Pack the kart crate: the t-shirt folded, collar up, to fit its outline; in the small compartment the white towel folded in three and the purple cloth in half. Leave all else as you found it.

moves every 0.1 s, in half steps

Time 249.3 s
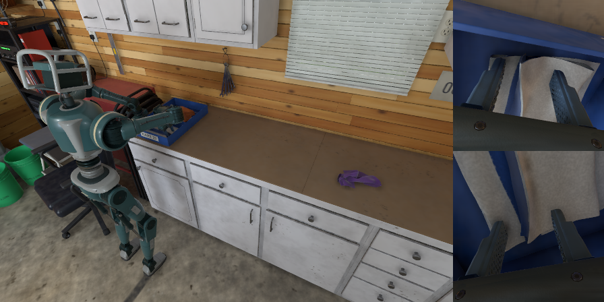C538 R392737602511597520546477586049e426659533 L343737628510597520545478586050e267656620

R497454494496500502500e506470497 L500454496496500502500
R498448496496500502500 L500446498494500503500
R500450500496500502500 L500450500
R500456500494500503500 L498456500496500502500
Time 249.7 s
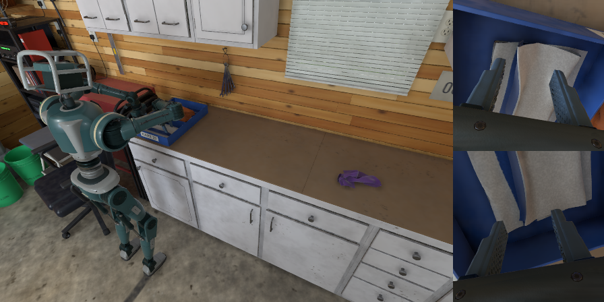C538 R392726602509598517546480586049e427653532 L343726628508598517546481587050e266650620

R500456500494500503500 L500458500496502502500
R500474498 L500474500
L500490500498500500500
hold
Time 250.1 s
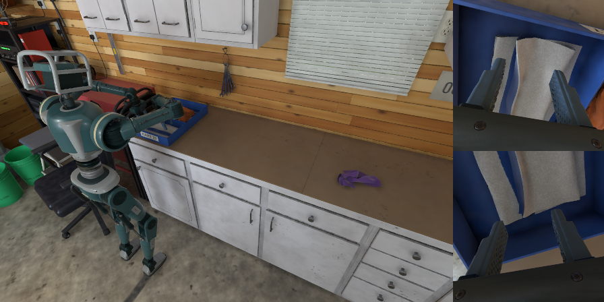C538 R392722601508598515546483587049e427651532 L343721628508599515546483587050e265647620

hold
R484514502494500503487 L511514485494500503486
R468524503488500505473 L523526468489500507472
R462530504487500507500 L526532463487500507500
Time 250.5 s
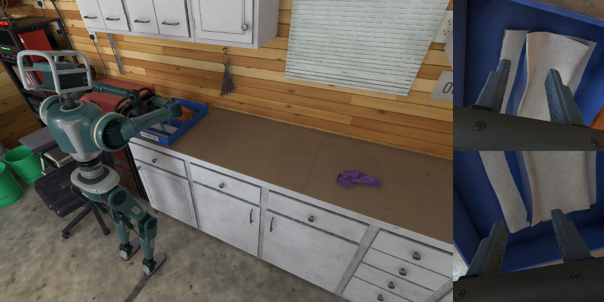C538 R388725602506599510547489588049e425653535 L346725623505599510547489588035e269649620

R464530502487500507463 L525530465487500507473
R476528496489500507500 L512528477488500505500
R487526493492500505469 L501528486492500503485
R495526492494500503500 L495528492494500503500
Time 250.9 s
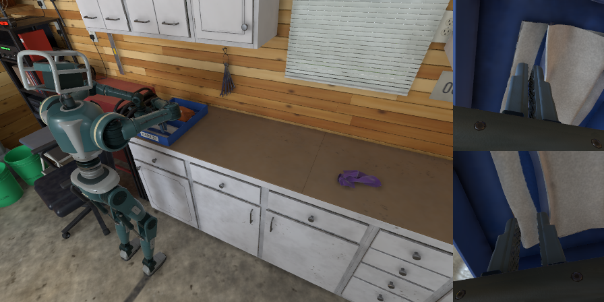C538 R383731601501600502547497588015e422657539 L348731619501600502547497588003e275653619

R497526494494500503500 L497526492494502503500
R502522502e491506509 L502520504
R507514513 L508516515
R510510519 L510512519
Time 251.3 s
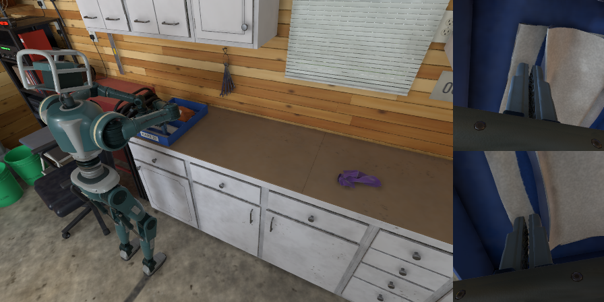C538 R384735602500600500547500588004e420659540 L349736620500600500547500588003e277656619

R510514521 L510512519
R512514523 L512512523
R512512523 L513514525
R508512517 L508514517
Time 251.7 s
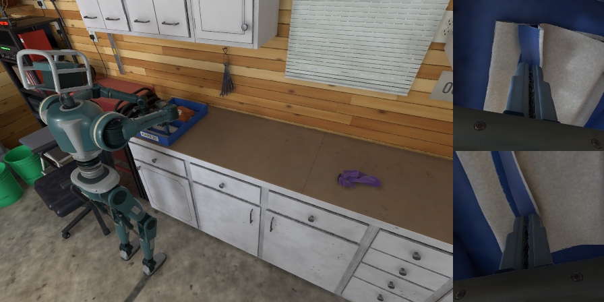C538 R387738607500600500547500588004e417661542 L351738625500600500547500588003e279658618

R503514508 L505514508
R502514502 L502514502
R502512500 L500512500
R498508498 L498506496
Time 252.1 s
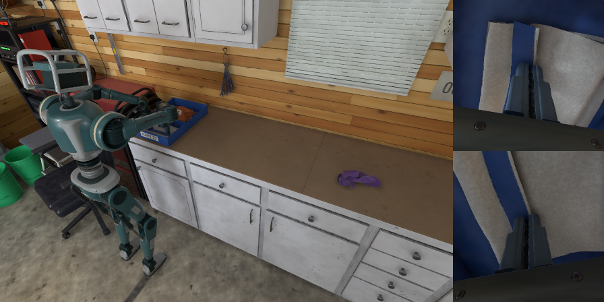C538 R387741608500600500547500588004e416663543 L352741625500600500547500588003e281660618

R495502492 L495502492
R495500490 L493500491
R497498490 L495500490
R495500490 L495500490
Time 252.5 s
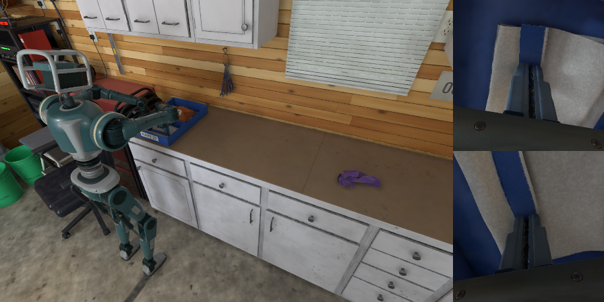C538 R386741606501600500547499588004e417663542 L351741623500600500547500588003e279660618

R495498490 L495496490
R495484492502500500500 L498484496502498500500e498482502
R498470496504500498500 L500470500504498498500
R500464498506500497500 L500464500506500497500
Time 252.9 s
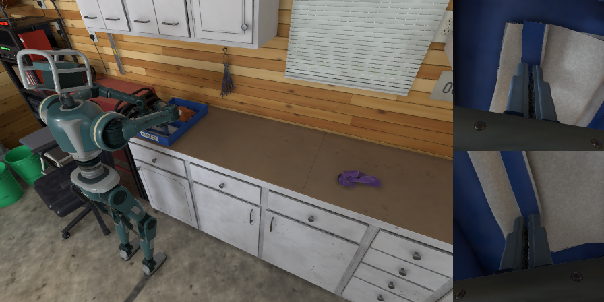C538 R385737604501600502547497588004e419661541 L350737622501600503547497588003e278657619

R500464498506500497514 L500464500508500497515
R498456496508500495500 L500458500508500495500
R498452496510500495524e511464493 L500450498510500495528
R500448496510500495500 L498448496510500495500
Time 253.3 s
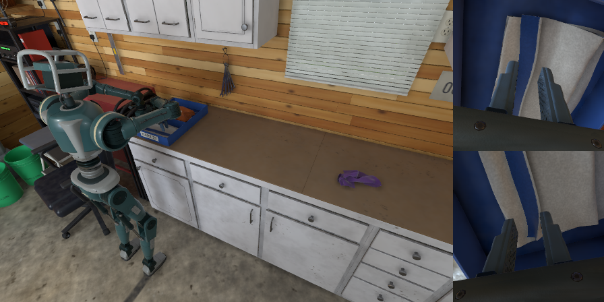C538 R385727604505599509547490588031e422655538 L350727622505599509547489588028e275652619

R500452496510500495500 L500452496510500495500
R500470498 L500470498
hold
R500500502
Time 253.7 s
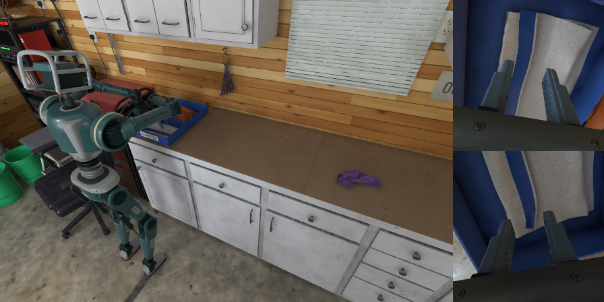C538 R385722603506599512547486587033e423651537 L350722622506599513546486588033e273648619

hold
L500500500
hold
R506492499498500500516 L496492504498500500515
R518478498496498502500 L491478515496502502500
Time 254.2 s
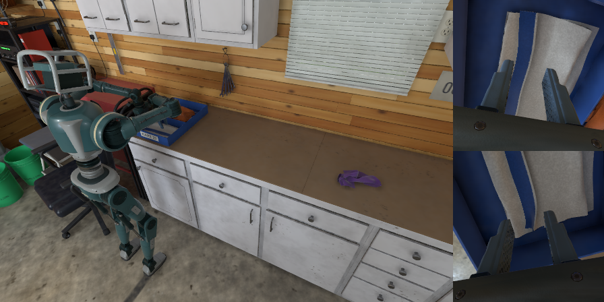C538 R385721603506599512547487587039e423651537 L350721622506599512546486588033e272648619

R528468499494498503525 L486468522494502503530e488478499
R532466499494500503500 L484464524494500503500e486476499
R530466499494500503522 L486464524494500503528e488484499
R530466499492500505500 L486466524492500505500
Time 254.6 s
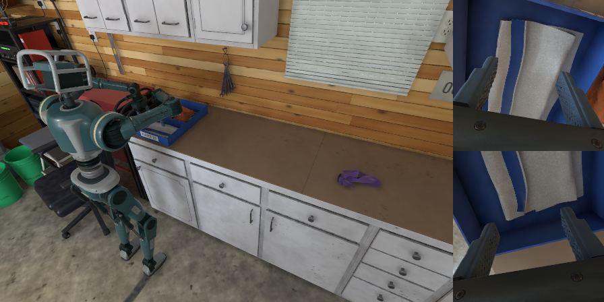C538 R392714603504600508546491588073e425647534 L347714627504600508547491588070e270644619

R530466499492500505522 L486466524492500505525
R532464499494500503500 L486464524494500503500
R530464499494500503523 L484466524494500503522
R530464499492500503500 L484466524494500505500
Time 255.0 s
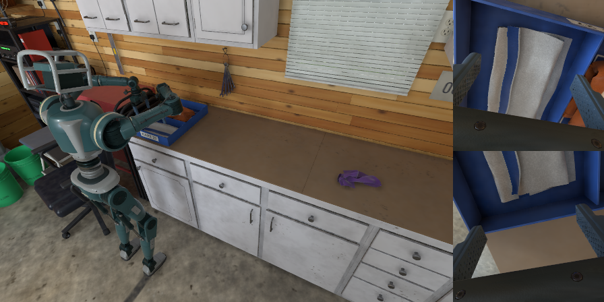C538 R398706603501600503547497588103e427645533 L343706632502600502547497588103e268642619

R524474500494500503500 L490472517494500503500
hold
R502498500 L498498502
hold
hold
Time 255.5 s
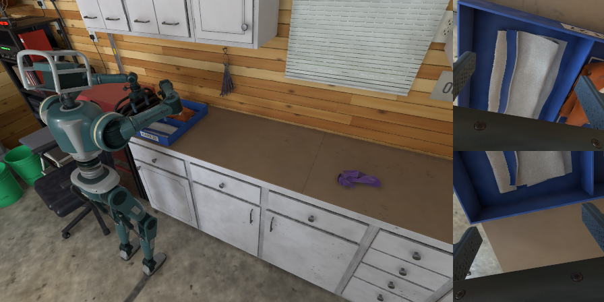C538 R401703603500600500547500588110e427644532 L342703635500600500547500588110e268641619

hold
B500499500
B500498500
B500497500
B500495500
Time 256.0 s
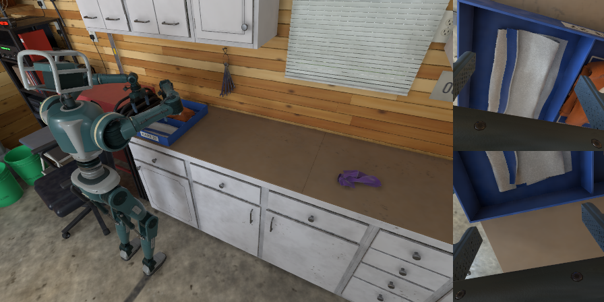C538 R402703602500600500547500588110e427644532 L343703634500600500547500588110e268641619

B500494500
B501493500
B501492500
B501491500
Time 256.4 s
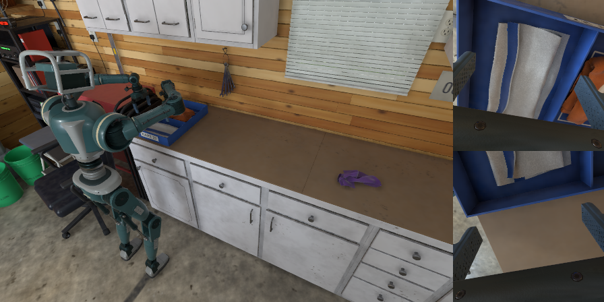C538 R405703601500600500547500588110e430644531 L346703633500600500547500588110e271641617

B500490500
B500489501
B500488501
B501487500
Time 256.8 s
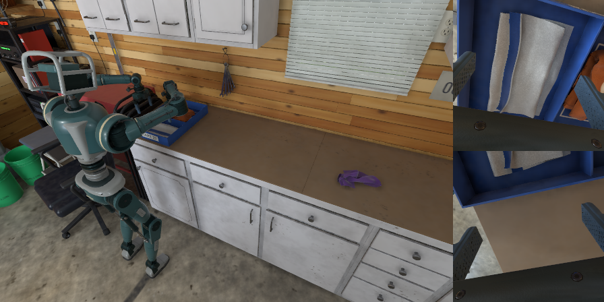C538 R409703599500600500546500589110e434644529 L350703630500600500547500588110e275641615

B501485500
B501484500
B501483500
B501482500
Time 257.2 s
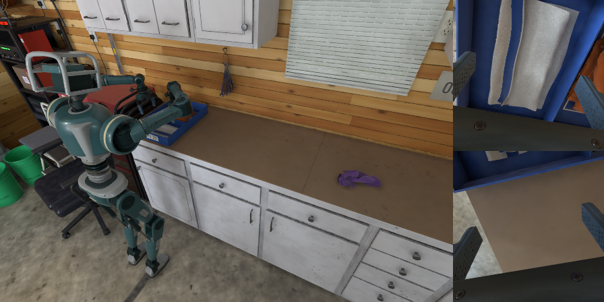C538 R416703595500600500547500589110e440644526 L356703627500600500547500588110e281641612

B501481501
B501480501
B501480500
B501479500
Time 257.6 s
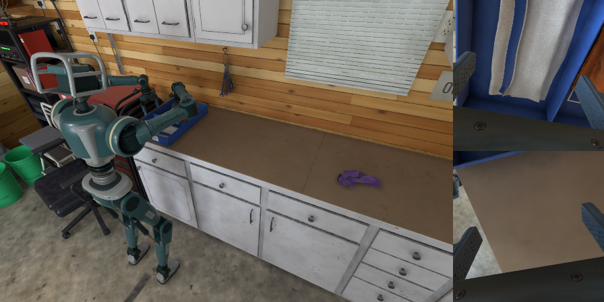C538 R423703592500600500546500589110e448644522 L364703623500600500547500588110e289641608

B501477500
B501476501
B501475501
B502474500
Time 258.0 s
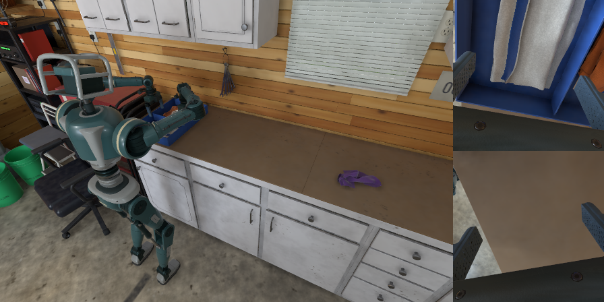C538 R432703587500600500546500589110e457644517 L373703618500600500547500588110e298641603

B502474500
B501473501
B501472501
B502471500
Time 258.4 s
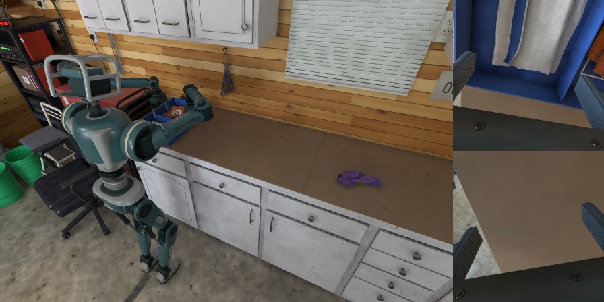C538 R443703582500600500546500589110e467644512 L383703613500600500547500588110e308641598

B502470500
B502469501
B501468501
B501468501
